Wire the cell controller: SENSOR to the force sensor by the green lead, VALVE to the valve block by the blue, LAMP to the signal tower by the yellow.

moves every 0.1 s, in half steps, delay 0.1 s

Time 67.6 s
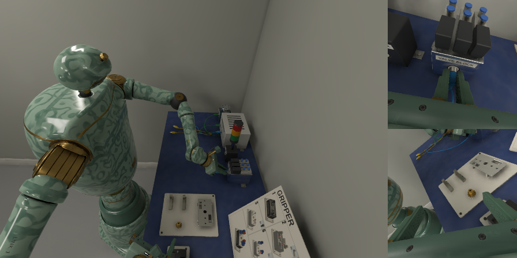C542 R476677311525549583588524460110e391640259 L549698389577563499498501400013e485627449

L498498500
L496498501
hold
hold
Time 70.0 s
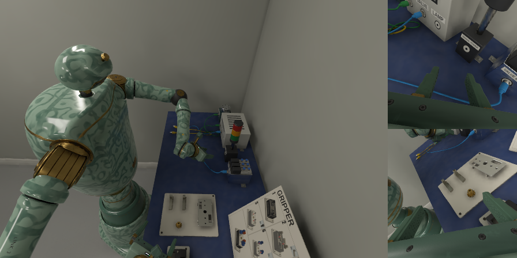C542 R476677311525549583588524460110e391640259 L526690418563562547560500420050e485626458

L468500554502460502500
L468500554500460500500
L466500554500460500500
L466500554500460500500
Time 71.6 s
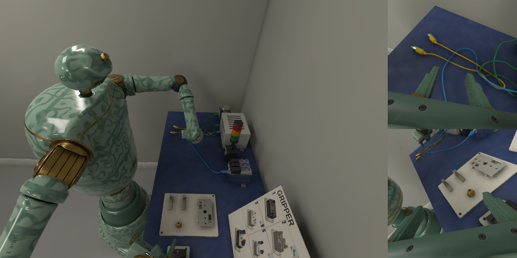C542 R476677311525549583588524460110e391640259 L498691461483562577598500522050e484612472

L467500546500462500500e486496542
L466498544500462500500e485498544
L466498544500462500500
L466500544500462500500
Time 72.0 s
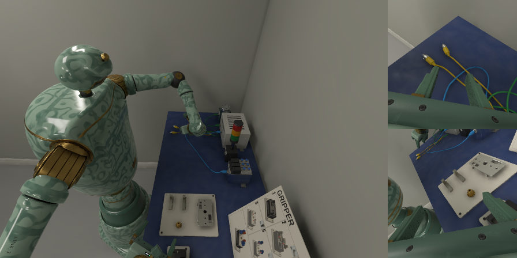C542 R476677311525549583588524460110e391640259 L490691471462562568587500549050e481611482

L468500544500462500500
L468500542500462500500
L468500542500462500500
L468500542500462500500e465510555
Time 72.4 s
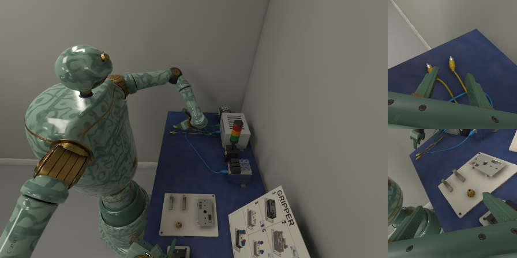C542 R476677311525549583588524460110e391640259 L484691479446562557572500569050e477610488

L470502541500464500500e464516553
L471508539500466500500
L477514525500472500500
L485516515500482500500e483518518
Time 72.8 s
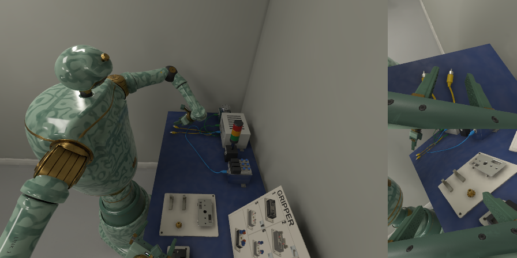C542 R476677311525549583588524460110e391640259 L478692487433562541552500586050e470612499

L491510508500490500500
L497504503
hold
hold
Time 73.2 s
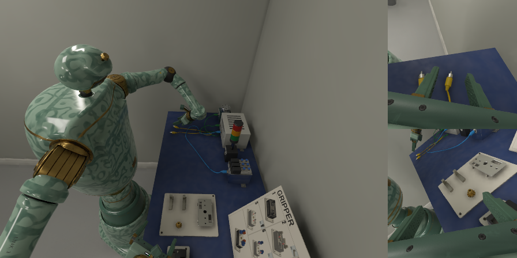C542 R476677311525549583588524460110e391640259 L476694489431562536546500589050e468614501

L496520501500506500479
L493542504500510500500
L493552506500510500500
L493550506500508500500
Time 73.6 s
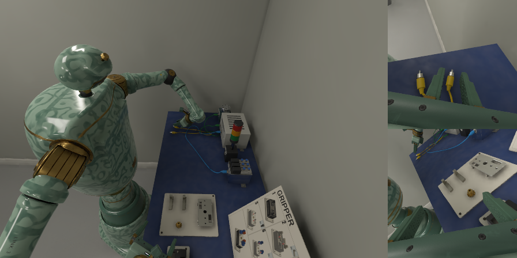C542 R476677311525549583588524460110e391640259 L475700489432562539550500587029e468617500

L495538503
L497524503
hold
hold
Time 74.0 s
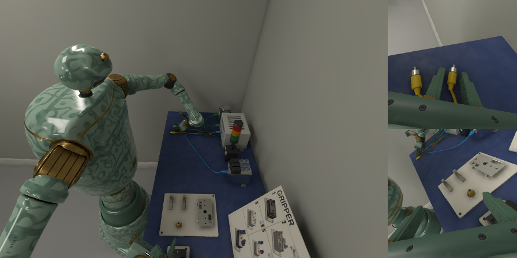C542 R476677311525549583588524460110e391640259 L475707490433562541552500585029e468623499

hold
L498504500500500500471
hold
hold
hold
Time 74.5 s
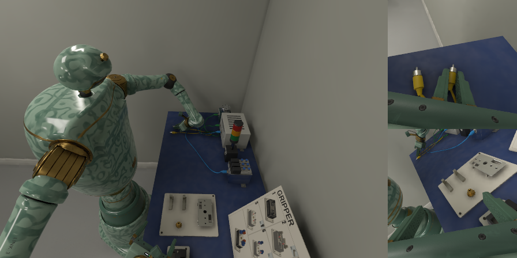C542 R476677311525549583588524460110e391640259 L474707489432561541552501585014e468623498

L501502506
L501486506
L501466504
L503446497500506498500
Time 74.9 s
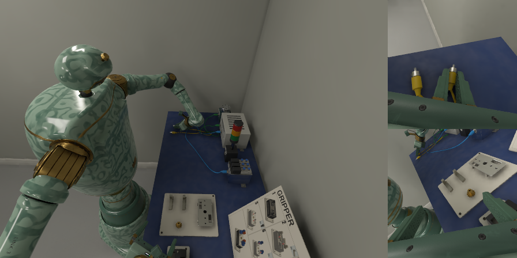C542 R476677311525549583588524460110e391640259 L475705490433562541552500585013e468622499

L509440494500512500500
L519458492500522502500
L527480490500532502500
L530492489502536500500
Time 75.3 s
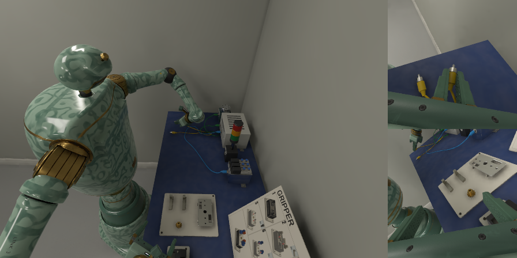C542 R476677311525549583588524460110e391640259 L477695489439562549563500578013e468615500

L532496487502536500500
L532498485500538500500
L534498485500538500500
L534498487500538500500
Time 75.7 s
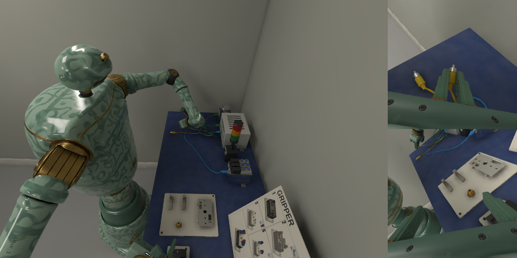C542 R476677311525549583588524460110e391640259 L486694485457562566584500555013e473615494

L532498485500538500500
L532498485500538500500e504512491
L534496485500538500500
L534498485500536500500
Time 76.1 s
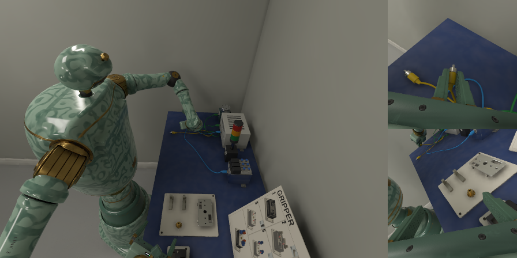C542 R476677311525549583588524460110e391640259 L493694482477562575596501529013e475617491

L534498485500538498500
L534498485500538498500
L533498483500538500500
L533498483502538500500
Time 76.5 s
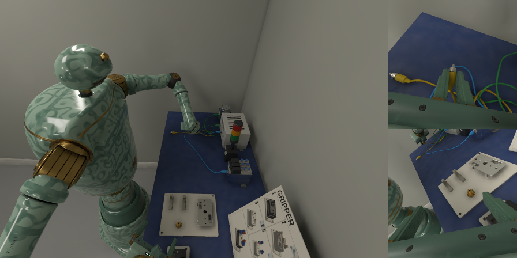C542 R476677311525549583588524460110e391640259 L500693479496562578600500505013e475618491

L535496480502538500500
L535496480500538500500
L533498481500538500500
L533498483500536498500
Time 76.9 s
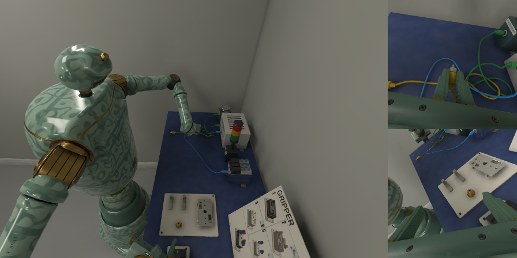C542 R476677311525549583588524460110e391640259 L508693474521562576596501473013e474622491

L533498481500538498500e485520517
L534496478500538500500
L532498479500538500500
L532498479500538500500
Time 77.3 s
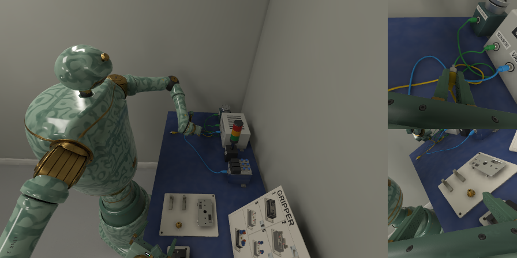C542 R476677311525549583588524460110e391640259 L515693470538562568587501451013e472625493

L532498477500538500500
L532498477500538498500
L532498477500538498500
L530496477500538500500
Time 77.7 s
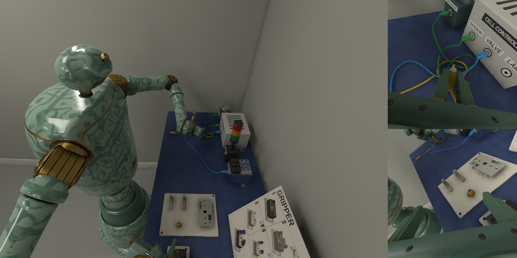C542 R476677311525549583588524460110e391640259 L523692465558562553567500426013e470625497

L530496477498538500500
L530498475498538500500
L531498475500538500500
L530498475500538500500
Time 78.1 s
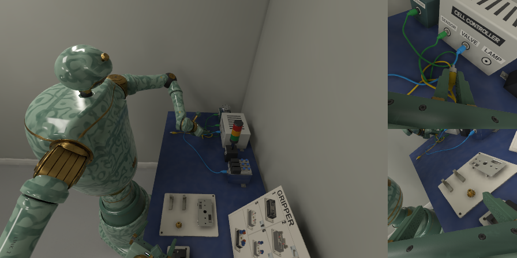C542 R476677311525549583588524460110e391640259 L530692459570562535544501410013e468622499

L528498476498540500500
L528496476498538500500e494476511
L528500476500538500500
L528510478500536500500
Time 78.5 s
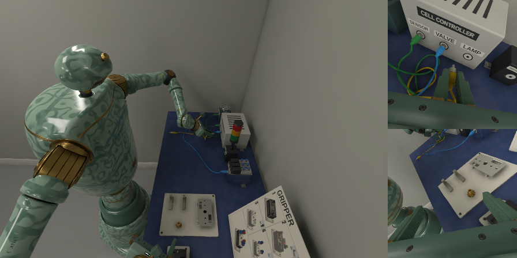C542 R476677311525549583588524460110e391640259 L536692454577562514517501401013e467618502

L527522482498532500500
L524528489498524500500
L515528495500516500500
L508516498500508500500
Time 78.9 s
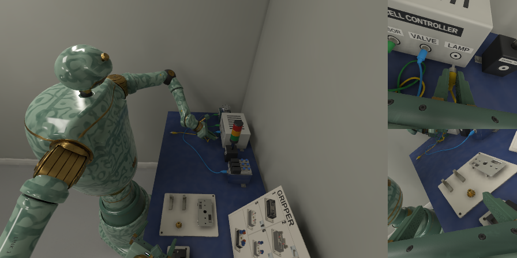C542 R476677311525549583588524460110e391640259 L541697451578562499498501400013e467619501

hold
L498500500
hold
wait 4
L514500499
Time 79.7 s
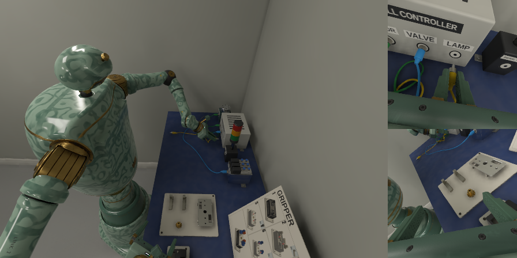C542 R476677311525549583588524460110e391640259 L541698451578562498497500400013e467619501

L530500498
L533498499
L529498500
L524498499
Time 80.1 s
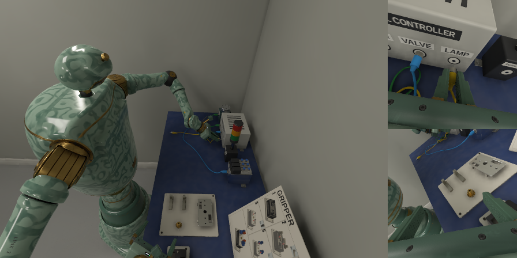C542 R476677311525549583588524460110e391640259 L547698451578562498497500400013e470619498

L522498499
L524498499500500500500
L526498499
hold
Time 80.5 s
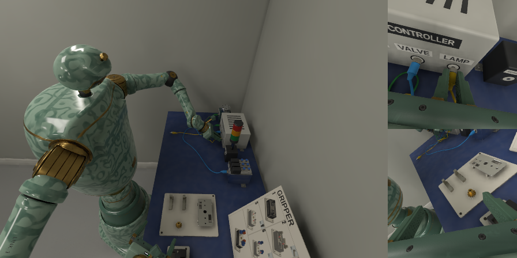C542 R476677311525549583588524460110e391640259 L550698451577563498497500400013e471619496

hold
hold
hold
L506498499
L498498498
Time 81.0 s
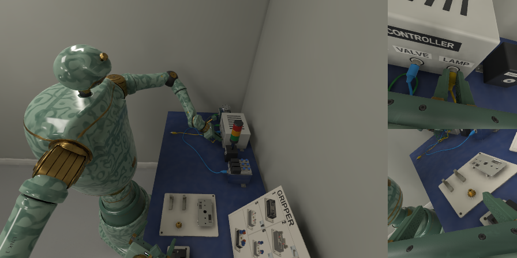C542 R476677311525549583588524460110e391640259 L550698451577564498497501400013e471619496

L496498499
hold
hold
hold
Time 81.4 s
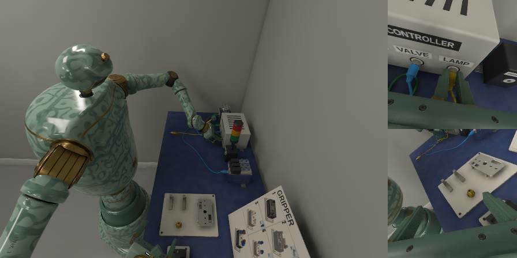C542 R476677311525549583588524460110e391640259 L550698451578563498497500400013e471619497

hold
hold
hold
L496498499500500500517
hold
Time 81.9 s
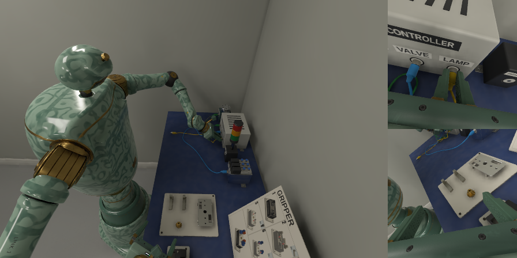C542 R476677311525549583588524460110e391640259 L550698451578563498497500400013e471619497

hold
hold
L494494501500500500519
L482480500
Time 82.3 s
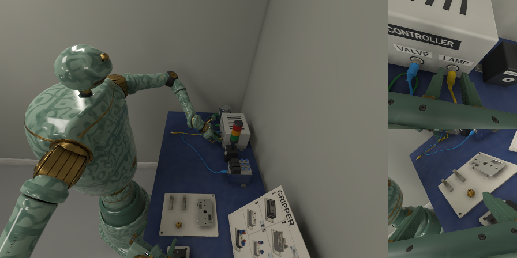C542 R476677311525549583588524460110e391640259 L549698451578563498497501400030e471619497

L468468503500496500500
L458464507500486500500
L457472511500476500500e494488509
L464486516500468500500
